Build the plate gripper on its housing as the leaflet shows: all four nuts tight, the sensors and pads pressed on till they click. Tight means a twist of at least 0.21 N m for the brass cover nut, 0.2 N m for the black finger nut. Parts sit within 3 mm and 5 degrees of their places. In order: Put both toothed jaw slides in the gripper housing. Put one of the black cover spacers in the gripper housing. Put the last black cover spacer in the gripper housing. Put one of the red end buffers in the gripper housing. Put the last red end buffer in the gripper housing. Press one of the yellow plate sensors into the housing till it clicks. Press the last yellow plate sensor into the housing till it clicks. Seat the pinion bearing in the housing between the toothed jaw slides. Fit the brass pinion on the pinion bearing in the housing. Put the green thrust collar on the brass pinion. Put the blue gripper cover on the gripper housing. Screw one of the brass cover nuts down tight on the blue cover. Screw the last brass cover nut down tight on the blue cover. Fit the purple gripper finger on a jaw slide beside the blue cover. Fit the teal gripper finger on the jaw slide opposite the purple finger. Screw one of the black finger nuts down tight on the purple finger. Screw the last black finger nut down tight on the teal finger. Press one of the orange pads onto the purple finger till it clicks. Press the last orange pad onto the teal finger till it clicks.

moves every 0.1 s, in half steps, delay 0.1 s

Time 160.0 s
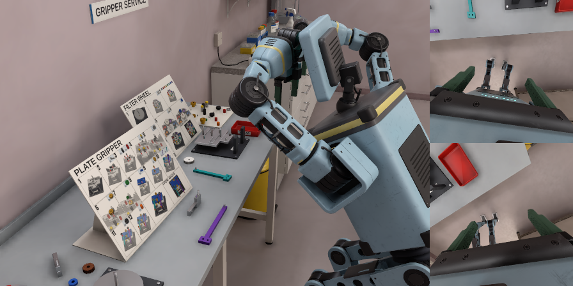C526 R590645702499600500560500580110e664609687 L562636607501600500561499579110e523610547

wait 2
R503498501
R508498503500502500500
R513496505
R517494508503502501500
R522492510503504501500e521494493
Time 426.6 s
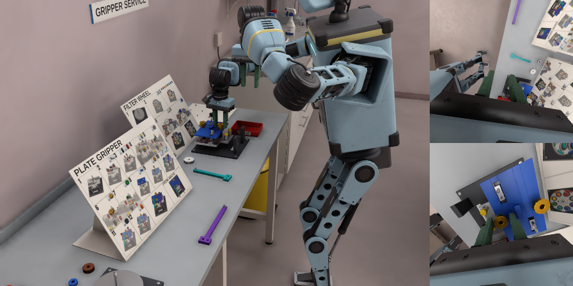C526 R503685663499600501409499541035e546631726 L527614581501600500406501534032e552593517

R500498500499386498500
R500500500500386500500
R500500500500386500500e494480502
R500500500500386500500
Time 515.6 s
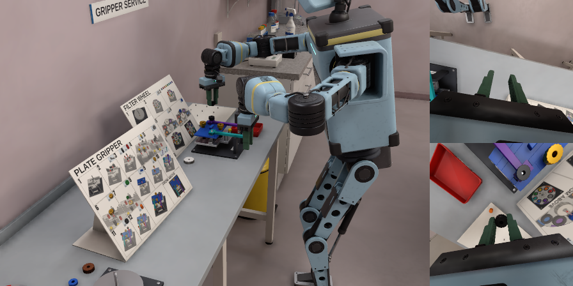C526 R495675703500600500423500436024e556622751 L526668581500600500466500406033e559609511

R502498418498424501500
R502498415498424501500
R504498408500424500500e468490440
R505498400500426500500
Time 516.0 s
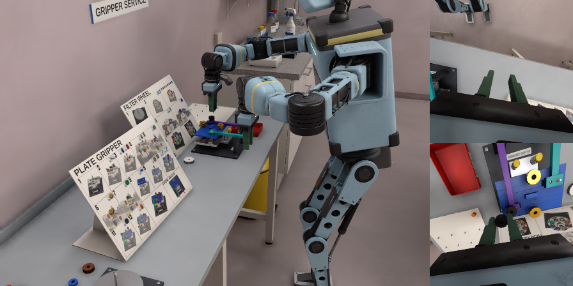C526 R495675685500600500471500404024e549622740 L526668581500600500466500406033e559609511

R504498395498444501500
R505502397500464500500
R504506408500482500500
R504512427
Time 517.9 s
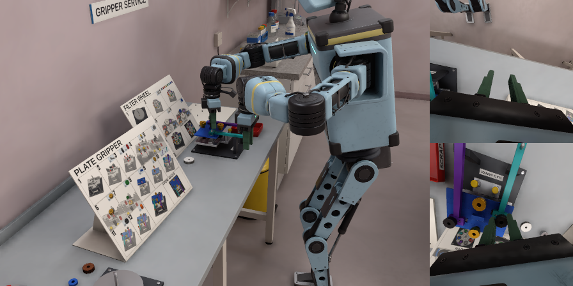C526 R495680651500600500516500401024e541623713 L526668581500600500466500406033e559609511

R494508499
R498510501
R500510500
R500510500
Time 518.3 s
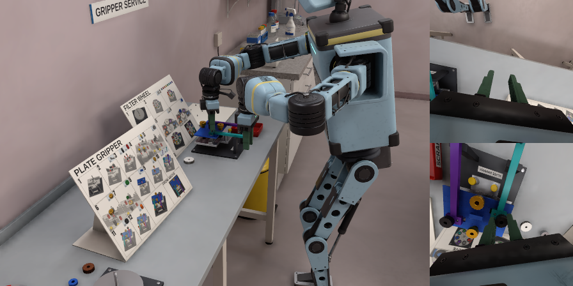C526 R494681651500600500517500401024e541624712 L526668581500600500466500406033e559609511

R500510500
R500510500
R500510500
R500500500
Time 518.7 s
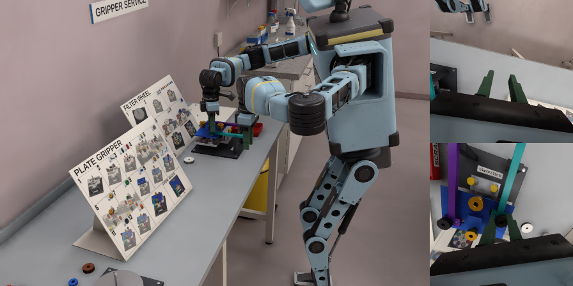C526 R494683651500600500517500401024e541624711 L527668581500600500466500406033e559609511

hold
hold
L500498500
hold
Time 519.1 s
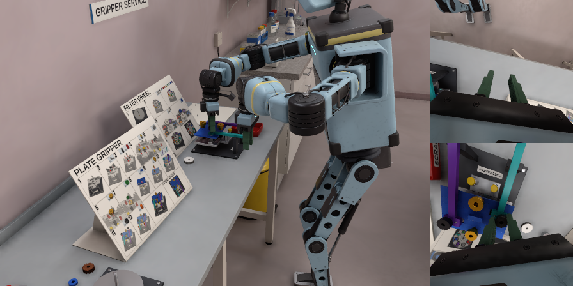C526 R494683651500600500517500401024e541625711 L526668581500600500466500406033e559609511

hold
R500500500500548500500
R500500500500594500500
R500500500500610500500
R500500500500612500500
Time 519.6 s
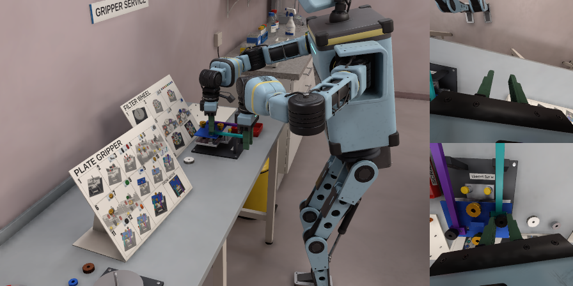C526 R494683651500600500481500402024e542626711 L526668581500600500466500406033e559609511

R500500500500612500500e503510500
R500500500499612498500
R500500500499612498500
R500500500500612500500
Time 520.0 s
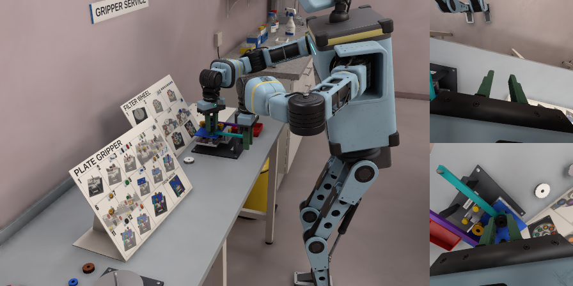C526 R494683651500600500414500449024e542629711 L526668581500600500466500406033e559609511

R500500500500612500500
R500500500499612498500e505510496
R500500500499612498500
R500500500500614500500
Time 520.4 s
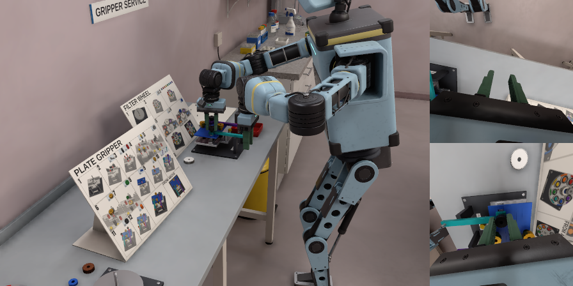C526 R494683651500600500405500532024e543632710 L526668581500600500466500406033e559609510

R500502500500614500500
R500500500500612500500
R500500500499612498500
R500500500499612498500e505514493
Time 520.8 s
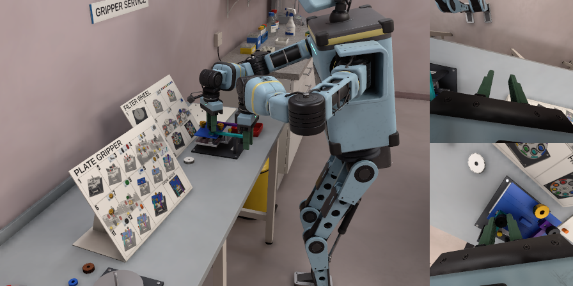C526 R494683651499600500462500593024e545636708 L526668581500600500466500406033e559609511

R500500500500612500500
R500500500500612500500
R500500500499614498500
R500500500500614500500
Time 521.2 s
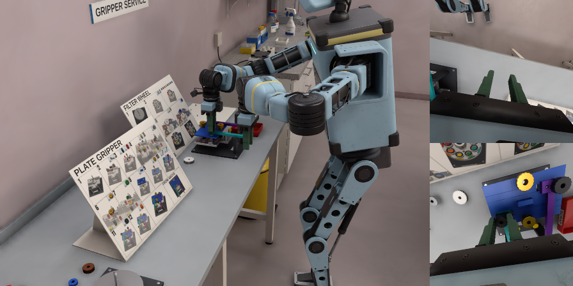C526 R494683651500600500545500589024e547640706 L526668581500600500466500406033e559609511

R500500500500612500500e510518487
R498500501500612500500
R498500501500612500500
R500500500500606500510
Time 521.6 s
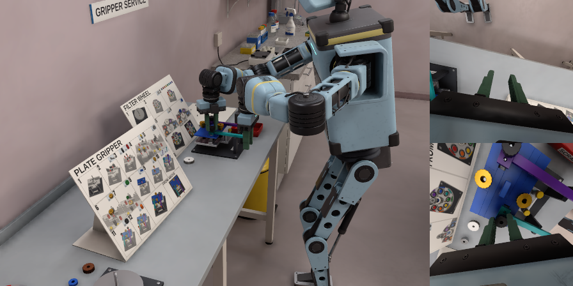C526 R494683651500600500597500524024e549645702 L526668581500600500466500406033e559609511

R500500500500566500509
R500502500
hold
R500500500500492500500
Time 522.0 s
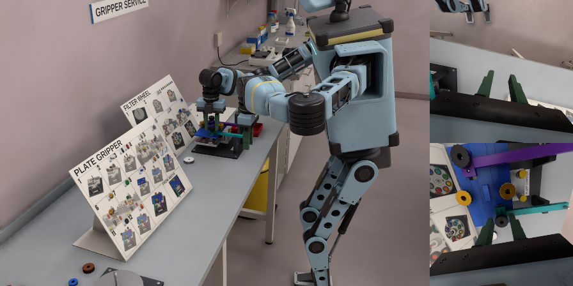C526 R494683651500600499596500474033e551648699 L526668581500600500466500406033e559609511

R500500500500452500500e492486515
R500500500501408502500
R498500501501388502500
R500500500500386500500
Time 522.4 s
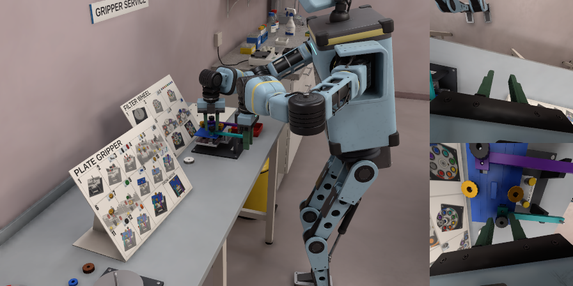C526 R494683651499600500600501509033e549645702 L526668581500600500466500406033e559609511

R500500500499386498500
R502498499497384500500e487476519
R500498500498386501500
R500500500500386500500
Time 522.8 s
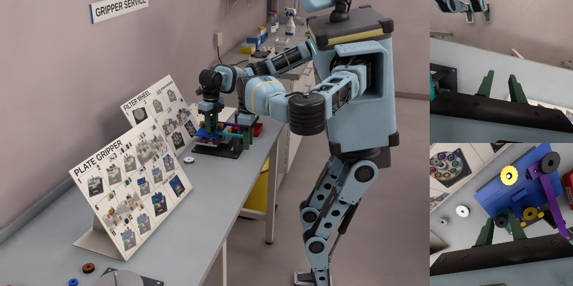C526 R494683651500600500556500583033e547641706 L526668581500600500466500406033e559609511

R502500499500386500500
R500500500500386500500
R500500500500384500500
R500500500498386501500e491478511
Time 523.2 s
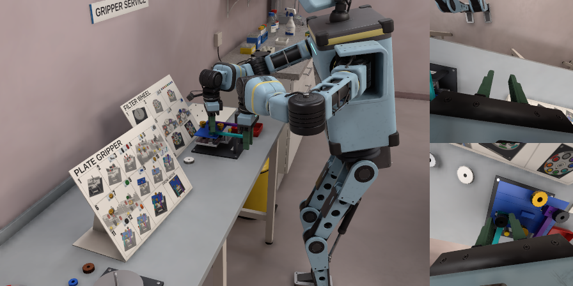C526 R494683651500600500473500596033e545637708 L526668581500600500466500406033e559609511

R500500500498386501500
R500500500500386500500
R500500500500386500500
R500500500500386500500
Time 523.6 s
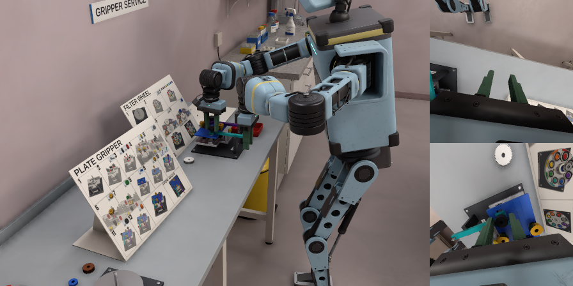C526 R494683651500600500409500541033e544632710 L526668581500600500466500406033e559609511

R500500500500384503500
R500500500498384501500
R500498500500386500500e494480505
R499498498500386500500
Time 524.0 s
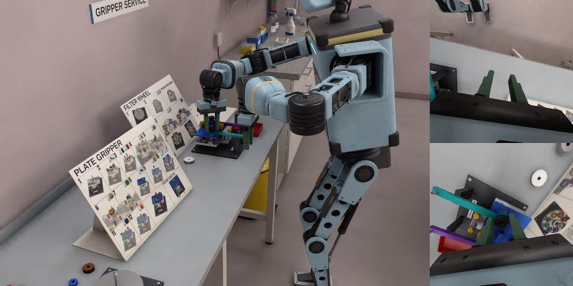C526 R494683651500600500410500456033e543630711 L526668581500600500466500406033e559609511

R500500500500386500500
R500500500498386501500
R500500500498386501500
R500500500501386502500
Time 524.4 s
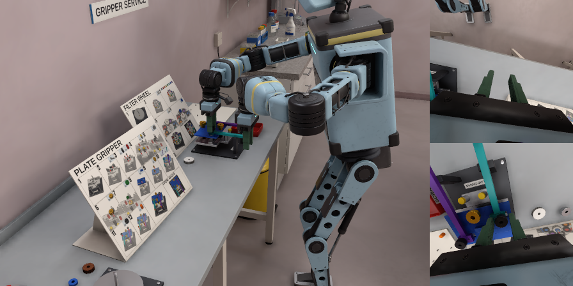C526 R494683651500600500476500403033e542626711 L526668581500600500466500406033e559609511

R500500500501386502500e495482504
R500500500500392500500
R500500500500434500500
R500498500499478498500
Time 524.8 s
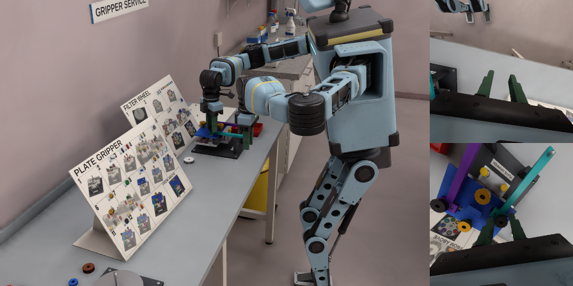C526 R494683651499600500557501418033e541623712 L526668581500600500466500406033e559609511

R500500500
hold
R500500500500500500467
R500500500
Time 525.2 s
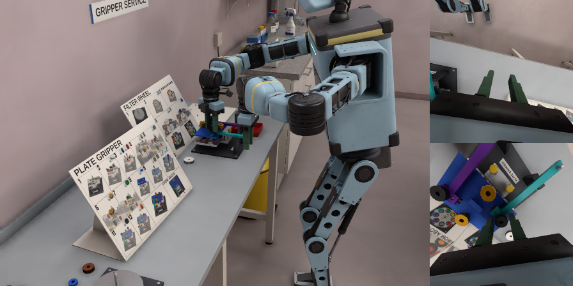C526 R494683651500600500565500424033e541623712 L526668581500600500466500406033e559609511

hold
hold
R500500500500508500500
R500500500500550500500
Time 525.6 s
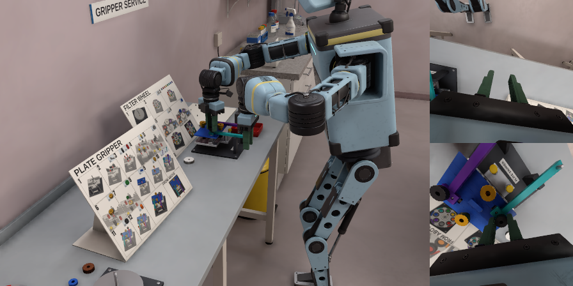C526 R494683651500600500565500424025e541623712 L526668581500600500466500406033e559609511

R500500500500592500500
R500500500500610500500
R500500500500614500500e503506500
R500500500502614499500
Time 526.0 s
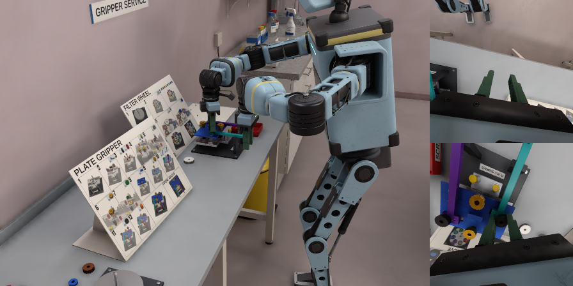C526 R494683651500600499513499401025e541625712 L526668581500600500466500406033e559609511

R500500500502614499500
R500500500502614499500
R500500500500616500500
R500500500500616500500
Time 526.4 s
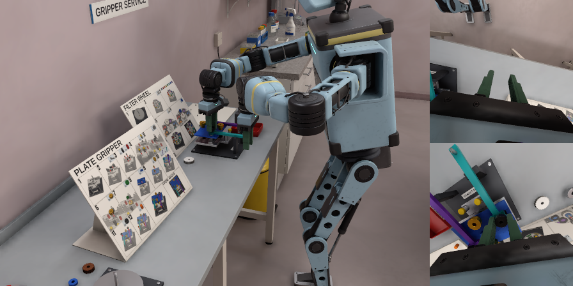C526 R494683651500600500432500427025e542628711 L526668581500600500466500406033e559609511

R500500500500614500500e503510497
R502500499500614497500
R500500500500614497500
R500500500500614500500
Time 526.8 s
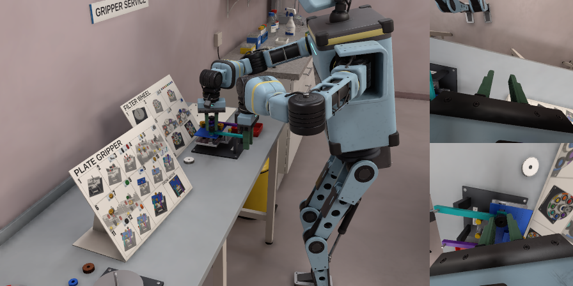C526 R494683651499600500400499505025e543631710 L526668581500600500466500406033e559609511

R500500500500614500500
R500500500499616498500e505514496
R500500500499616498500
R500502500500614500500
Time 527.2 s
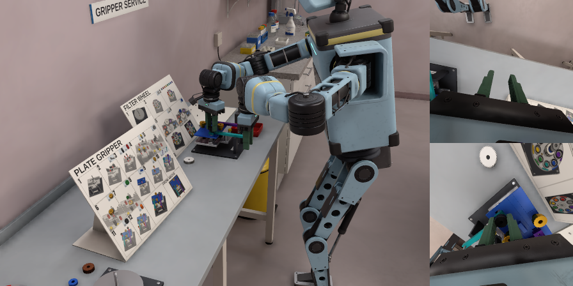C526 R494683651500600500440500580025e544634709 L526668581500600500466500406033e559609511

R500502500500614500500
R500502500500614500500
R500502500497614500500e508518494
R500500500497616500500
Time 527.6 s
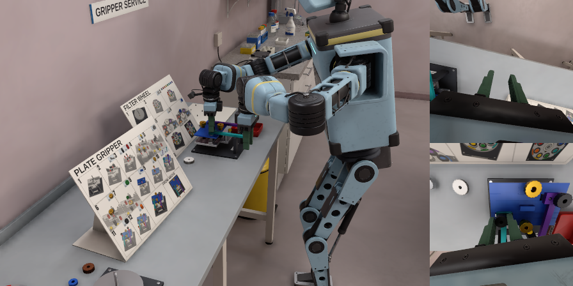C526 R494683651500600501522499597025e546639706 L527668581500600500466500406033e559609511

R500502500498616501500
R500502500500614500500
R498502501500614500500
R498502501500614500500e510518487
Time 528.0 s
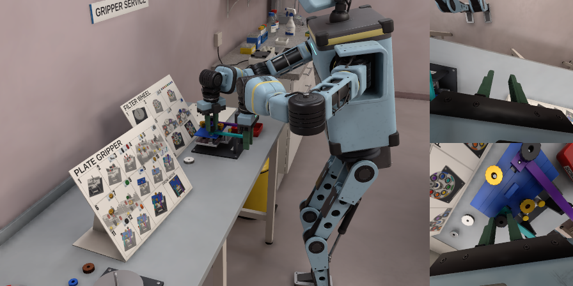C526 R494683651500600500589500545025e548643703 L527668581500600500466500406033e559609511

R498502501500606500510
R498500501498568501508
R500500500
hold
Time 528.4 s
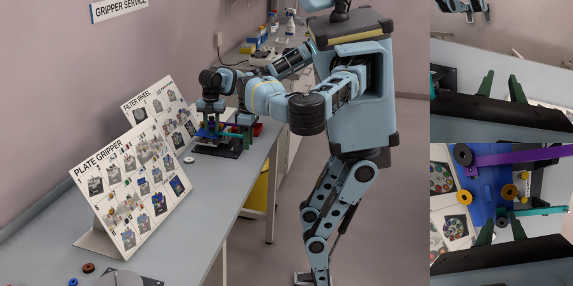C526 R494683651500600500597500475033e550647700 L526668581500600500466500406033e559609511

R500500500500492500500
R502500499500452500500
R500500500500408500500
R500500500500388500500
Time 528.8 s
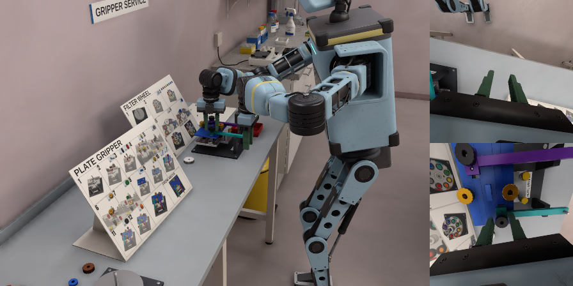C526 R494683651500600500599500489033e550646701 L526668581500600500466500406033e559609511

R500500500498384501500e487474522
R500500500498386501500
R500498500500386500500
R500500500500386500500
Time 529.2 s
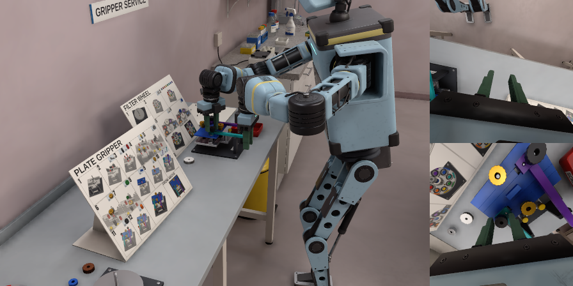C526 R494683651499600500573501568033e547641705 L526668581500600500466500406033e559609511

R499500498500386500500
R499500498498386501500
R500500500498386501500e490478513
R500498500500384500500
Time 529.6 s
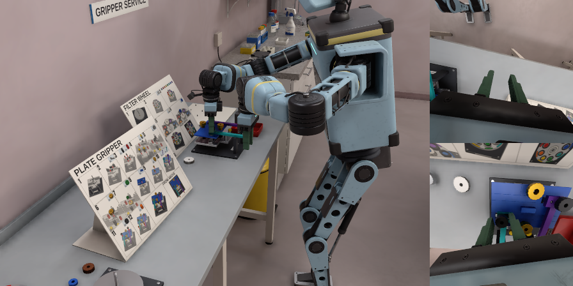C526 R494683651500600500495500600033e546638707 L526668581500600500466500406033e559609511

R500498500500384500500
R502500499500386500500
R500500500501386502500
R500500500498386501500
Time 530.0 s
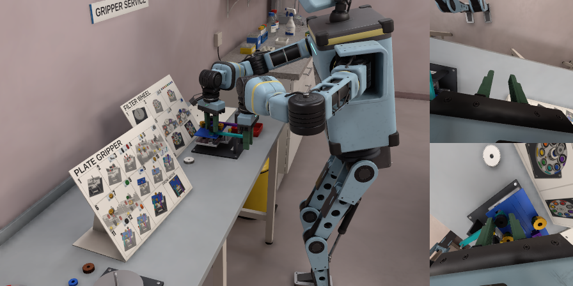C526 R494683651500600500420500560033e544633709 L526668581500600500466500406033e559609511

R500500500498386501500e492480509
R500500500500386500500
R500500500500386500500
R502500499500386500500
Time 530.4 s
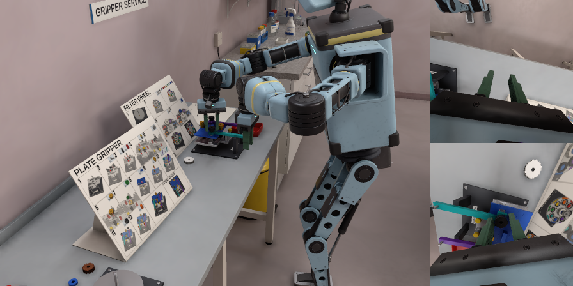C526 R494683651500600500403500477033e543629711 L526668581500600500466500406033e559609511

R500500500500386503500
R500500500498384501500
R500500500500386500500
R500500500500386500500e496482501
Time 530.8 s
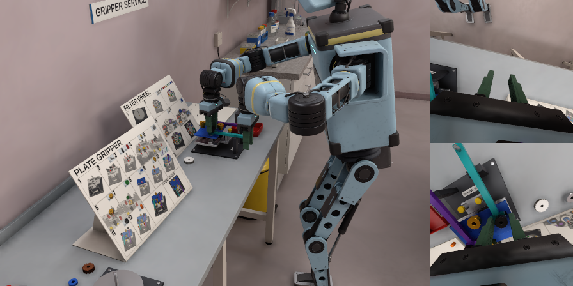C526 R494683651500600500455499411033e542627711 L526668581500600500466500406033e559609511

R500500500500386500500
R498498501498386501500
R500500500498392501500
R500500500500434500500
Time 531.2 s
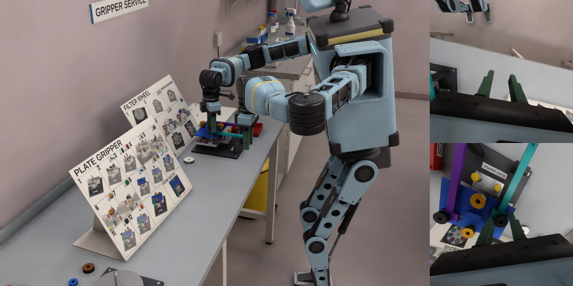C526 R494683651500600500539500408033e541624712 L526668581500600500466500406033e559609511

R500500500500478500500
hold
hold
R500500500500500500467
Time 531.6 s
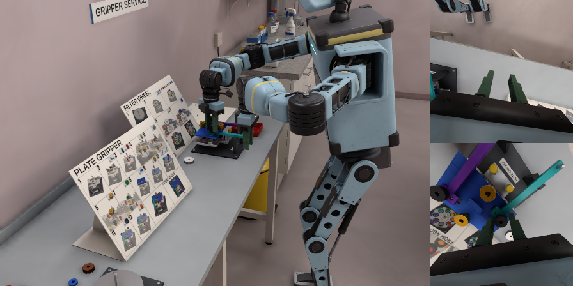C526 R494683651500600500565500424033e541623712 L526668581500600500466500406033e559609511

hold
hold
hold
R500500500500526500500
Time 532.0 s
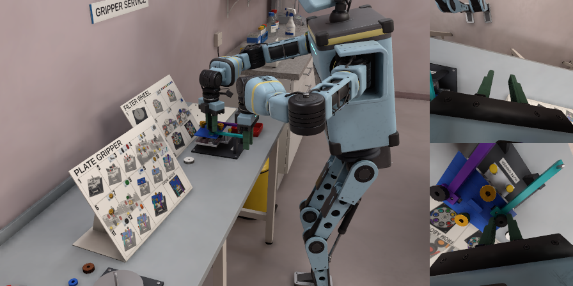C526 R494683651500600500565500424025e541623712 L526668581500600500466500406033e559609511

R500500500500572500500
R500500500500604500500e500504500
R500500500502614499500
R500500500502614499500
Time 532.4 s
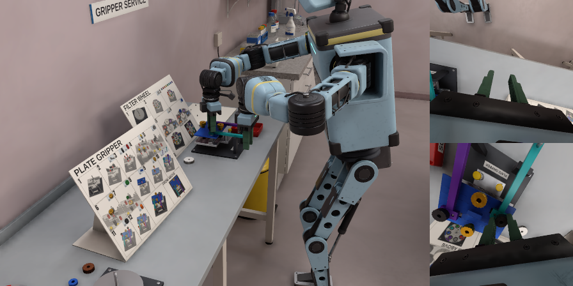C526 R494683651499600499523500403024e541624712 L526668581500600500466500406033e559609511

R502500499500614500500
R502500499500614500500
R500500500499616498500e503510497
R500500500500616497500
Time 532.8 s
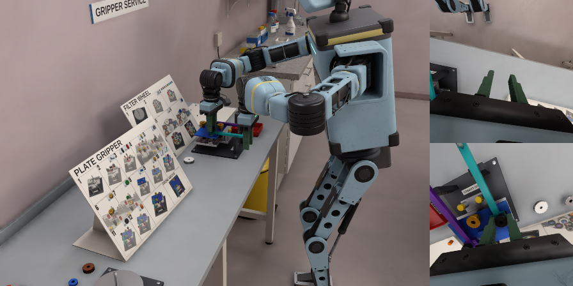C526 R494683651499600500441499420024e542628711 L526668581500600500466500406033e559609511

R500500500500614497500
R502500499500614500500
R502500499500616500500
R500500500499614498500e503512497
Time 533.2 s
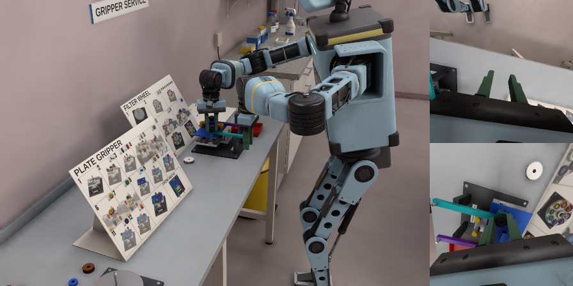C526 R494683651499600500400499494024e543631710 L526668581500600500466500406033e559609511

R500500500499614498500
R500500500500614500500
R500500500500614500500
R500500500499616498500
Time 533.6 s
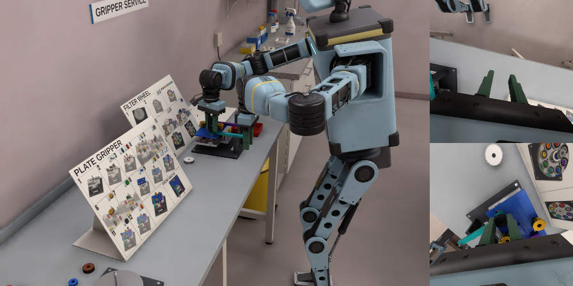C526 R494683651499600500431499573024e544634709 L526668581500600500466500406033e559609511

R500500500499616498500e506516495
R500502500500614500500
R500502500500614500500
R500502500498616501500
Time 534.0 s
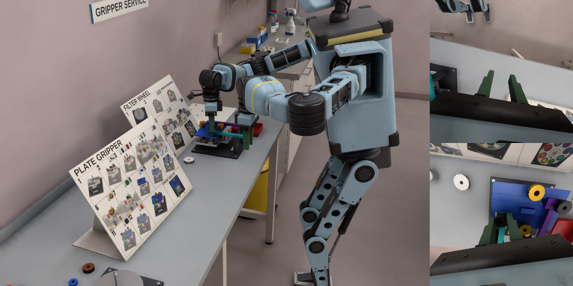C526 R494683651500600500512500599024e545638707 L526668581500600500466500406033e559609511

R498502501498614501500e509518492
R498502501500614500500
R498502501500614500500
R498502501500614500500
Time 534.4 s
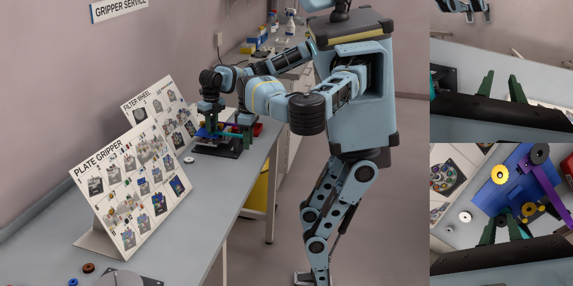C526 R494683651500600500584500555024e548642704 L526668581500600500466500406033e559609511

R498500501498616501500
R498500501498590501510e509516492
R498502501500542500509
R500500500
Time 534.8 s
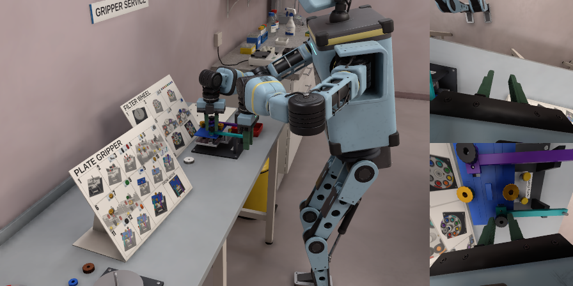C526 R494683651500600500598500478034e550647701 L527668581500600500466500406033e559609511

hold
R502500499498474501500
R500500500498428501500
R498500501501394502500
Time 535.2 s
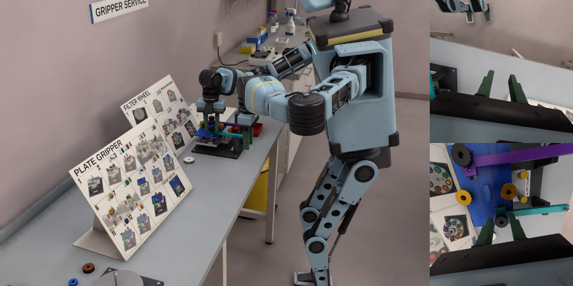C526 R494683651500600499598500481033e550646701 L526668581500600500466500406033e559609511

R500500500501386502500
R502500499500386500500e487476519
R499498498498386501500
R498500501500386500500
